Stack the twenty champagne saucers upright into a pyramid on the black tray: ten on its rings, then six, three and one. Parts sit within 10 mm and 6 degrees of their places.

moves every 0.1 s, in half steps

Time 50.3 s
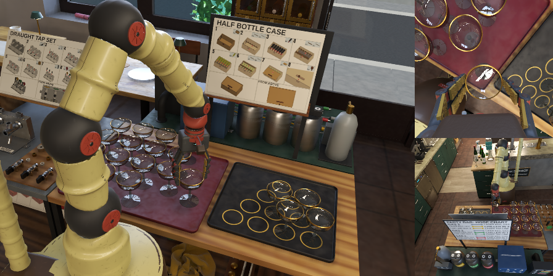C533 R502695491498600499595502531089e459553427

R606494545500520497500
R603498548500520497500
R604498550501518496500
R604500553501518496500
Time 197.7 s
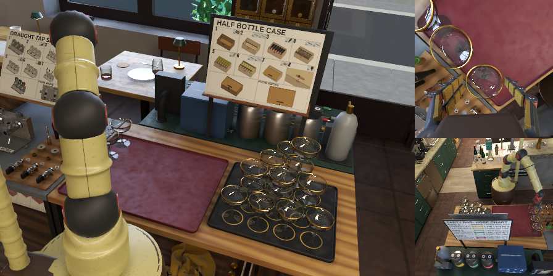C533 R402707540500600499554499416099e425569463

hold
hold
R501498499500500500493
hold
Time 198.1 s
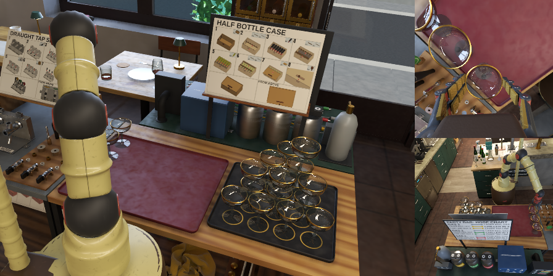C533 R402707540500600499554499416090e425569463

hold
R501498499
hold
hold
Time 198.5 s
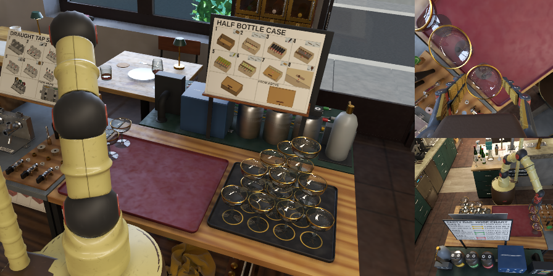C533 R402707540500600499554499416089e425569463

R512480487500498500500
R526460475500494500500
R546444469501494501500
R561440467500494500500
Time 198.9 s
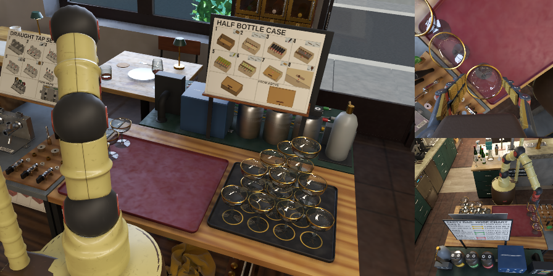C533 R409699535500600500557500418089e429564457

R577442471500494500500
R588446476499494499500
R598450480499494499500
R604450480499494499500
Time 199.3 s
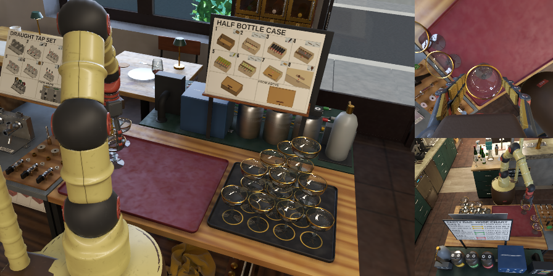C533 R428689531499600500561500421089e437558447

R608452481499494499500
R608452481499494499500
R607452482500494497500
R608454484500494497500
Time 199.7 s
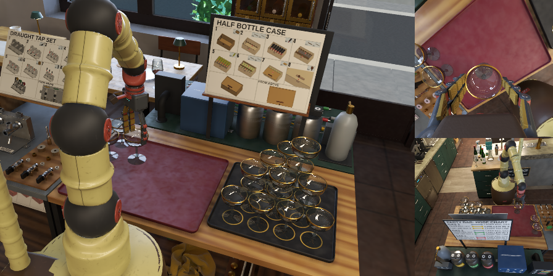C533 R447680528499600500564501423089e445554439

R610456482499494499500
R610456482497494497500
R608454484498494496500
R608454484500494497500
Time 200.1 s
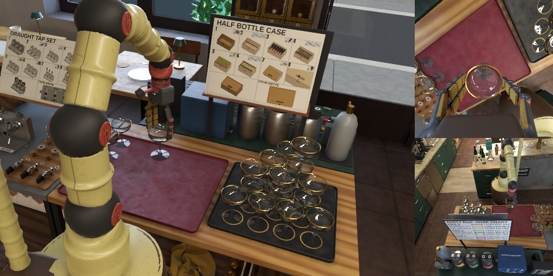C533 R472671525499600499568500426089e451552435

R610454482500494497500
R610454482499494499500
R610454482499492499500
R610454482499492499500
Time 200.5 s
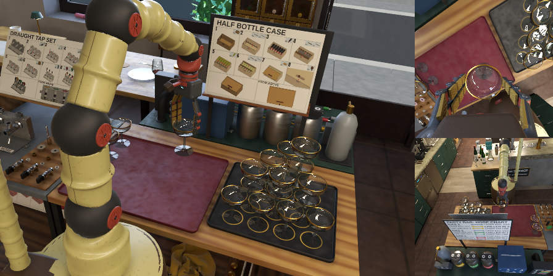C533 R495662521498600499572501430089e456551433

R610454482500494497500
R610454482500494497500
R607456482500494497500
R608456484500494497500
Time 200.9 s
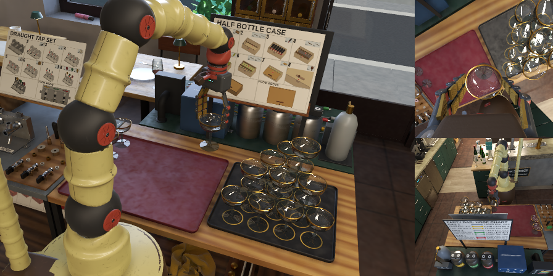C533 R518653518499600500575501434089e463551434

R608460481499494499500
R608462481499492499500
R608466481500492497500
R608468481500494497500
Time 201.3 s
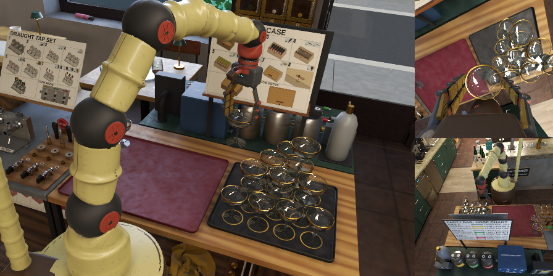C533 R541646515499600499578501438089e473554437

R607474480500494497500
R607482480500494497500
R604492480500494497500
R601498480501494499500
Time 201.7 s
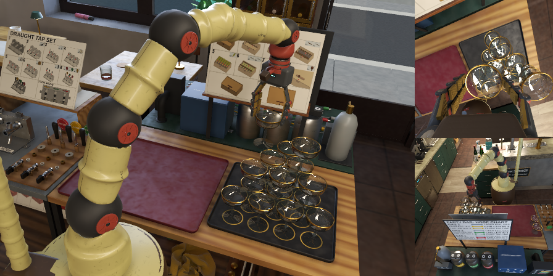C533 R564643511499600499581501442089e485559441

R594504481501494499500
R584506483500496497500
R566506485500496497500
R546504489500496497500
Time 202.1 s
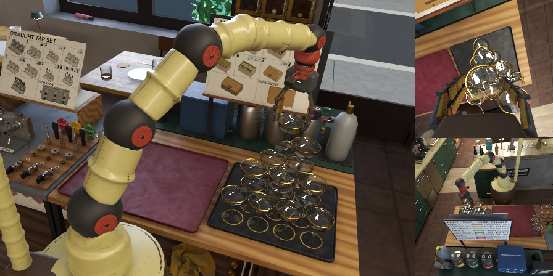C533 R580645509498600499583501444089e498566445

R524500492
hold
hold
hold
